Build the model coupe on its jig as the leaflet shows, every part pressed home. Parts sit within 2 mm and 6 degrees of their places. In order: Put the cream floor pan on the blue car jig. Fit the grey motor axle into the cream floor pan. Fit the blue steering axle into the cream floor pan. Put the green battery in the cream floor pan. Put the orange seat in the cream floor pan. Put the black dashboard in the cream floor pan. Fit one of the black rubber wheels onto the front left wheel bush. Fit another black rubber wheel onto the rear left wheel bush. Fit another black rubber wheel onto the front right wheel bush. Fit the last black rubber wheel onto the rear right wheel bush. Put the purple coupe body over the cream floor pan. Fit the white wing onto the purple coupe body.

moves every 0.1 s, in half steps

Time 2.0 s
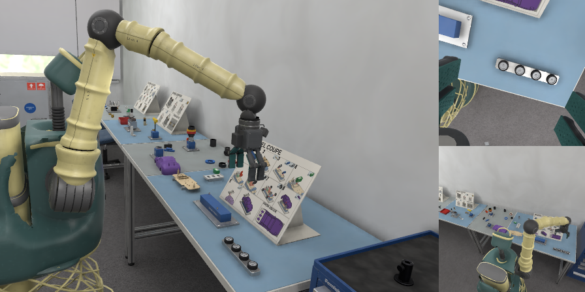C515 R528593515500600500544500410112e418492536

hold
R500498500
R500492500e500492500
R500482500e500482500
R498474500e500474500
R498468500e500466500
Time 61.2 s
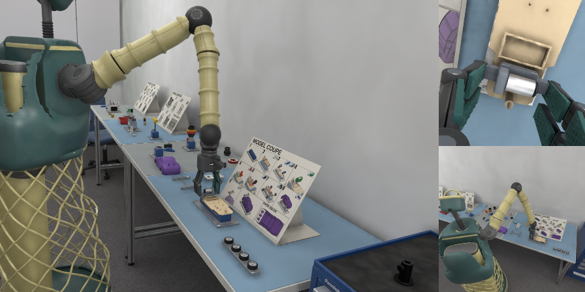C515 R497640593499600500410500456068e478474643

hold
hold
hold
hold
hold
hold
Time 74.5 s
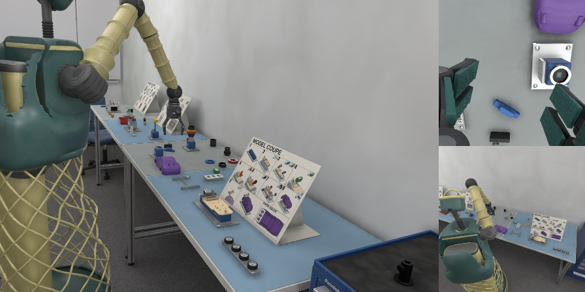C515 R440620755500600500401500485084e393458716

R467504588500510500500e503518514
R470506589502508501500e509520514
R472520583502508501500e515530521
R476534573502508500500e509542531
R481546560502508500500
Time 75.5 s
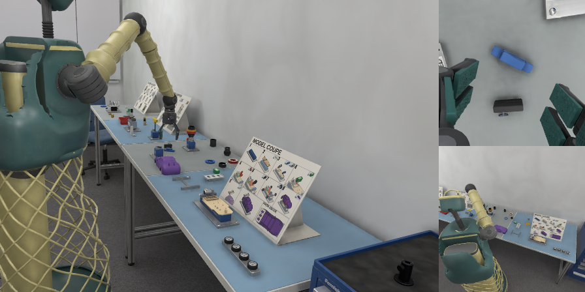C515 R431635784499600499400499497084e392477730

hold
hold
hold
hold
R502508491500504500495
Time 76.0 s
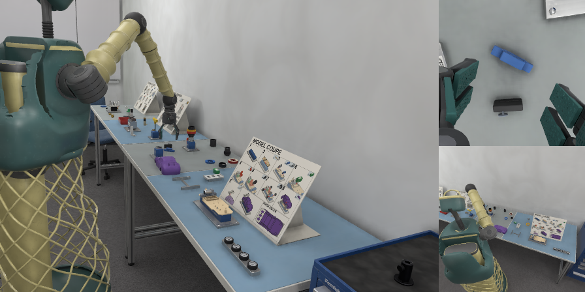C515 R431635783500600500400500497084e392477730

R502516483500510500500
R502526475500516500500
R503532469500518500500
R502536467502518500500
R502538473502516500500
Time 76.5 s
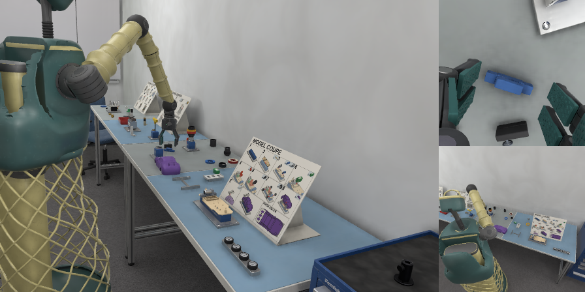C515 R432643776500600501401500513079e395479731

R502542483500510500500
R500542492
R499534496
R497524497
R500510498
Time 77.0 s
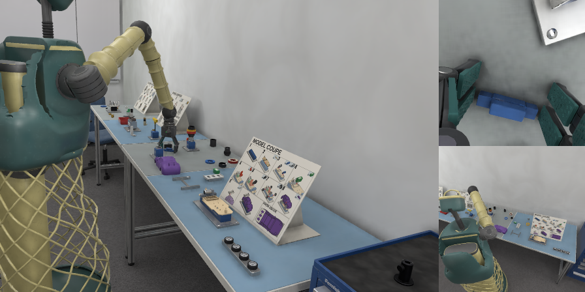C515 R432653774499600500401499516079e398486734

R500502500
hold
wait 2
R500498500500500500477
hold
hold
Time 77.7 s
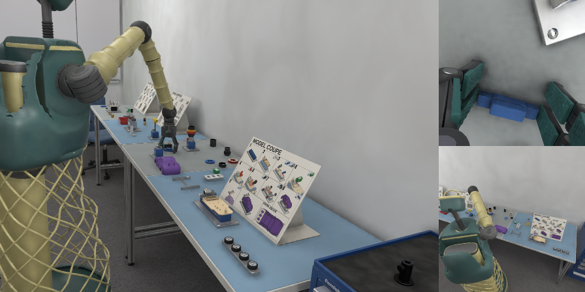C515 R432652774500600501401500516068e398486734

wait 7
R500502500
hold
hold
R501478498e502480489
R503450497
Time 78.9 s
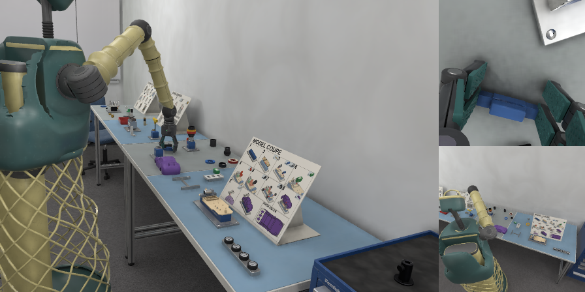C515 R432649774500600501401500516068e398485733

R507420494
R508404490
R510408481e484430459
R514422470498498500500
R523448447498492500500
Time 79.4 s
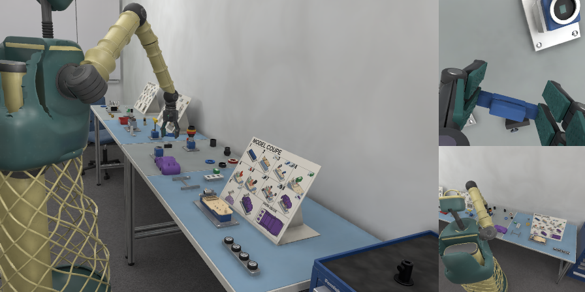C515 R435626768500600501401500514068e394467723

R530472427500488500500
R537488411500486500500
R539496403498484500500
R538498401498486500500e570472449
R538498401498486500500
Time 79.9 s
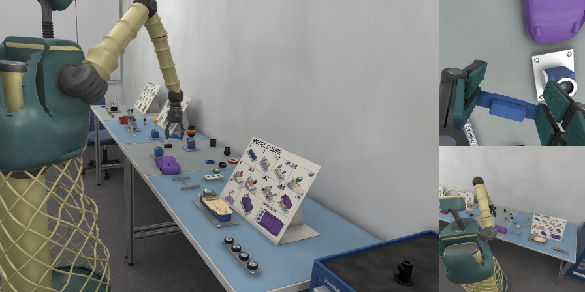C515 R445624742500600501400500500068e409457709

R538494401500484500500
R536494399500486500500
R534494400498486500500
R534496402498486499500
R538498401498486499500
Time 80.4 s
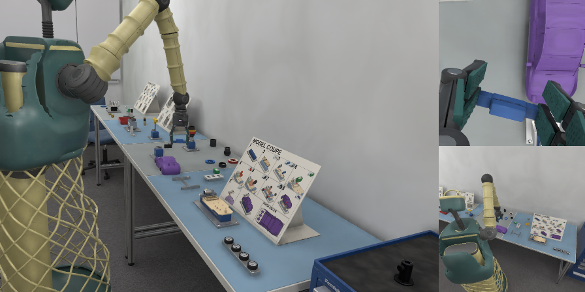C515 R456623714500600501401500486068e427451692

R538498399498484500500
R538498401500486500500
R534496402500486498500
R534494402498486499500
R537494403498486500500
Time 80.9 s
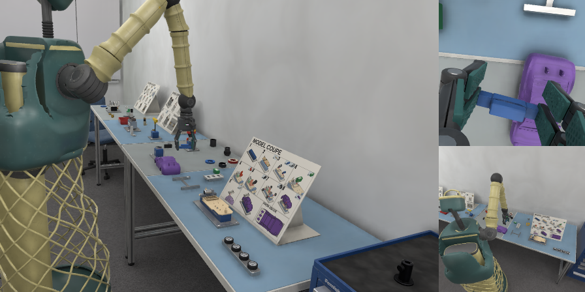C515 R465622689499600501404500473068e441447672

R539496403498484500500
R541498402498484499500e536496424
R539498405498486499500
R539496405498486499500
R539496403498488499500
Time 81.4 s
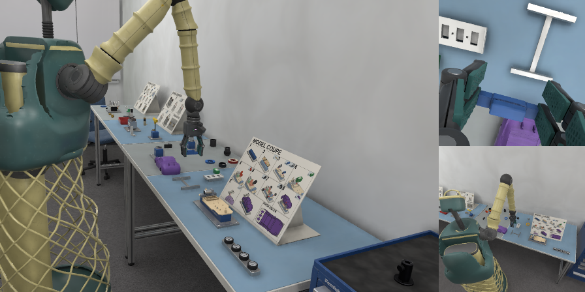C515 R475621662499600501409499459068e452446649

R538496401498492499500
R540498400
R541502402500498500500
R540504400
R540502400498500499500
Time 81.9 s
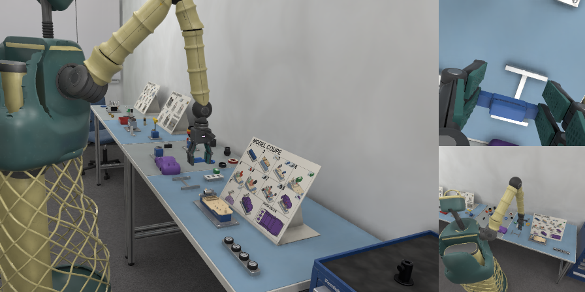C515 R487622632499600501411499455068e458448623

R538502401
R539500405
R541500402e504512421
R543500402
R541500402
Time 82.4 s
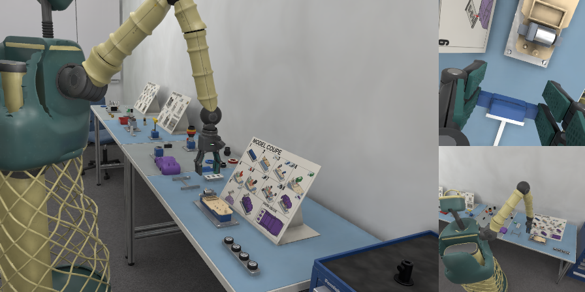C515 R498623605499600501411500455068e460451600

R539500405
R539500405e500514455
R539500403e504514474
R538500401e507516478
R538502401e510518481
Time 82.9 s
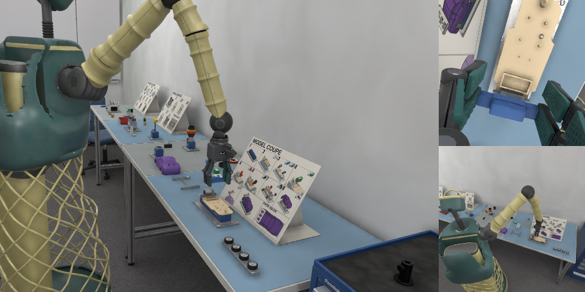C515 R508624577499600501411499455068e460456586

R536504401e517524486
R536510407e522528489
R528528428e532538495
R517546451e539546499
R509548469e536544504
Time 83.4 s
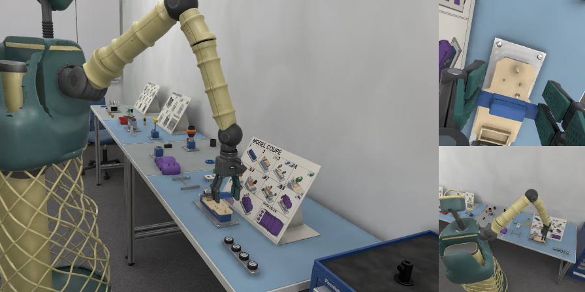C515 R516632557499600501411499455068e467465582

R506538482
R501518494e515518503
R496502501
hold
hold
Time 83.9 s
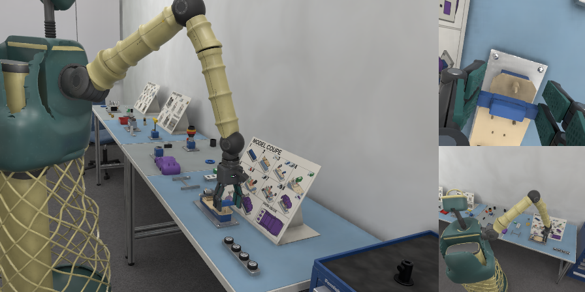C515 R517637555499600500411499455068e470468583

hold
hold
R489492507
R490490509
R488492509
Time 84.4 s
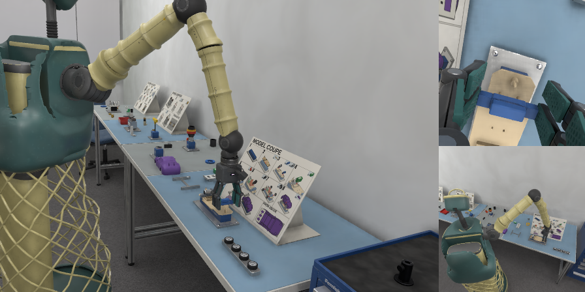C515 R516635555499600500411499455068e468465585

R488494509
hold
R499498502
hold
hold
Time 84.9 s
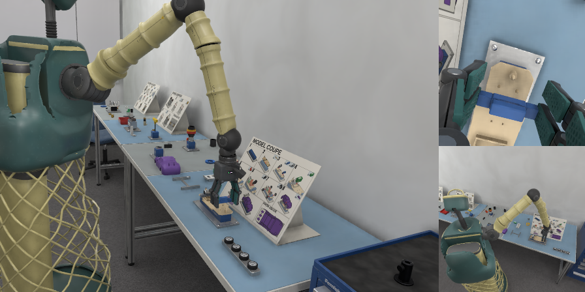C515 R515634556499600500411500455068e467464585

hold
hold
hold
hold
hold
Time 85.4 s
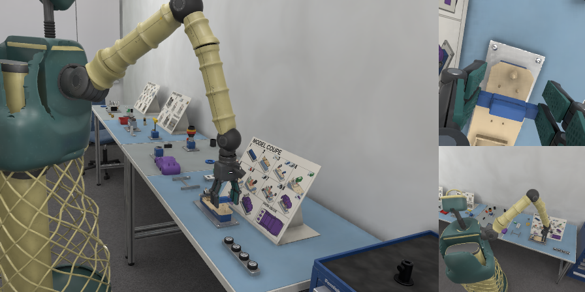C515 R515634557500600500411500455068e468466584

R503506497
R507508494
R507510494
R507508494
R505506495
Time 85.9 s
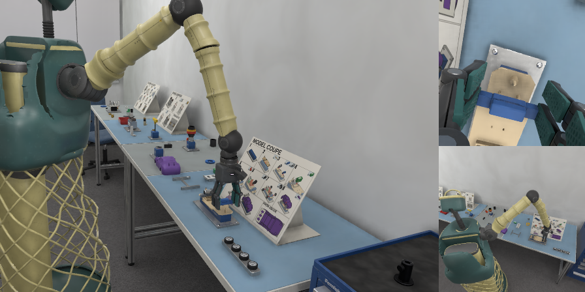C515 R516636556499600500411500455068e470469583

R503504497
hold
hold
hold
R493500504
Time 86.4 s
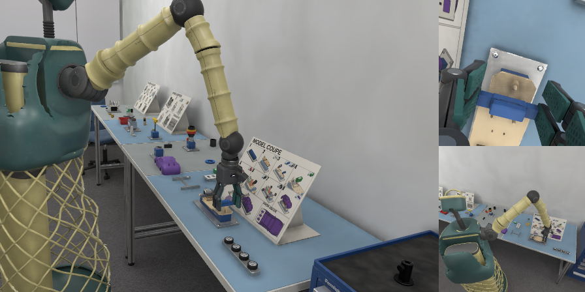C515 R517637555499600500411499455068e471470583

R491502506e508508506
R493504506
R493506506e514518505
R493506504
R495504503e517524504
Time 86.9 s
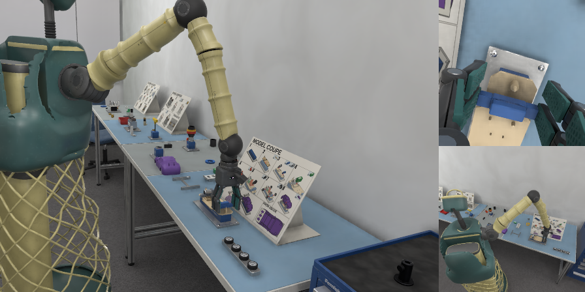C515 R516639555499600500411499455068e471470585

R495502503
Re519524504
R497498505
hold
hold
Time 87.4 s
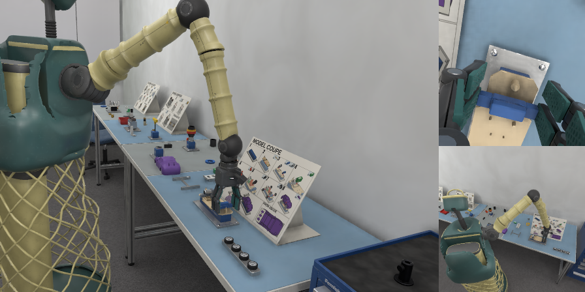C515 R516639556499600500411499455068e472469588

hold
R498500500
R498500500
R497498503
R497498503
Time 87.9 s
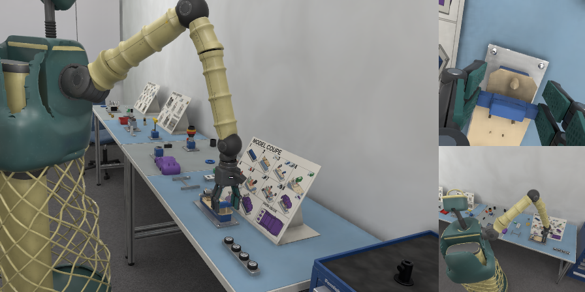C515 R516639556499600500411500455068e472469588

hold
R498500500
hold
hold
R501502498
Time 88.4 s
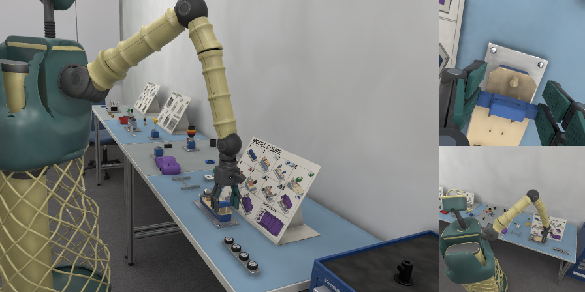C515 R515638556499600500411500455068e472470588

Re516526498
R501504498
R500504498e517524504
R498504500
hold
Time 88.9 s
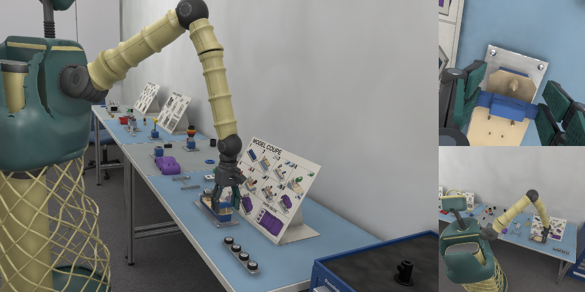C515 R516639556499600500411500455068e474471589

R498504500
R498504499
hold
R498502500
R499502502
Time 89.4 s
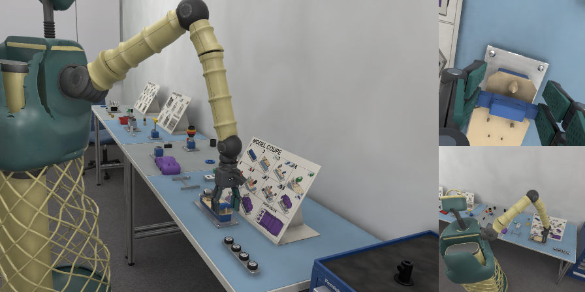C515 R516640555499600500411499455068e474472589

R499502502
R498502500
R496502501
R496502501
R498502500500500500500
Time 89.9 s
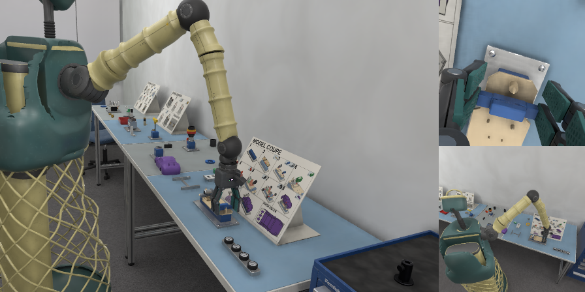C515 R516641556499600500411500455068e474472589

R498504500
R498504500
R498504500
R498506500
R498508500
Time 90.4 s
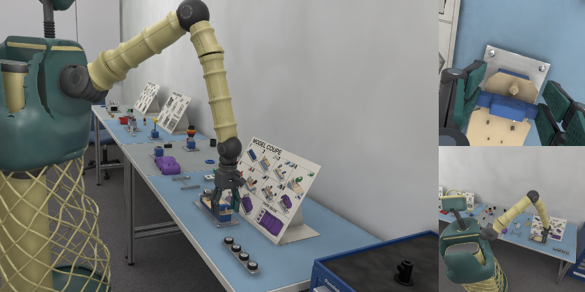C515 R516641556499600500411500455068e475473588

R498508500
R498500500
hold
hold
hold
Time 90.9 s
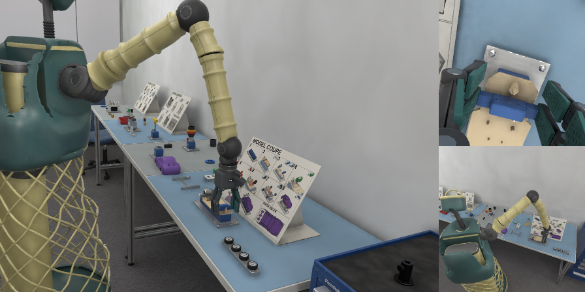C515 R516641556499600500411499455068e475474588

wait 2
R500502498
R500506498
R498508500
R498510500
hold
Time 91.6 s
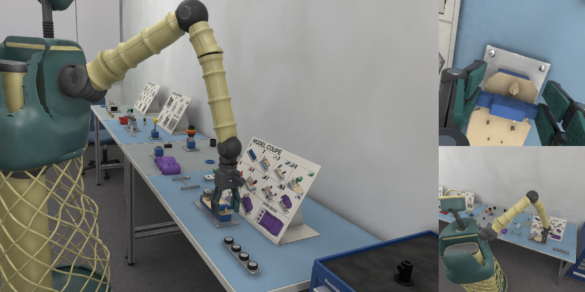C515 R516641556499600500411500455068e475474588

R498512499
R500514498
hold
hold
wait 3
R500510500
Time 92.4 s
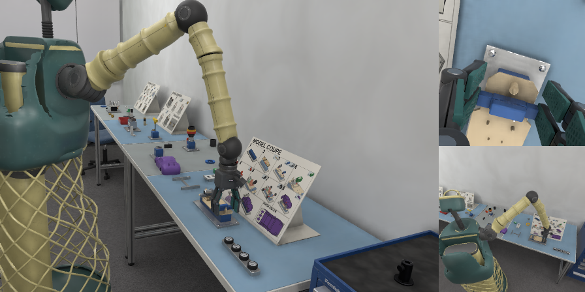C515 R516641556499600501411500455068e476475587

R500508500
R500506500
R500504500
R500500500
R498498499
hold
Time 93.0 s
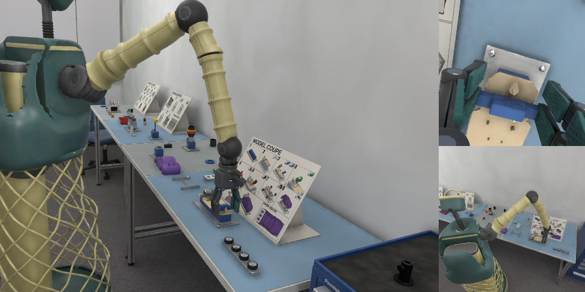C515 R516641556499600501411499455068e476475588

hold
hold
hold
hold
R498496500
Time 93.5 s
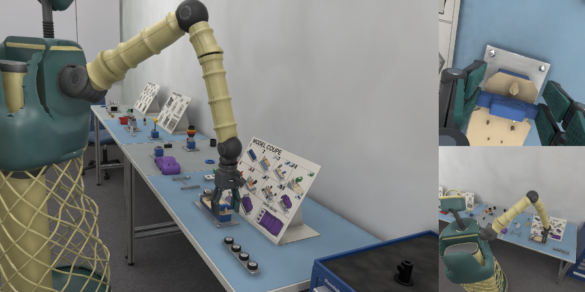C515 R516641556499600501411499455068e475474588

R498494500
hold
R498492499
hold
hold
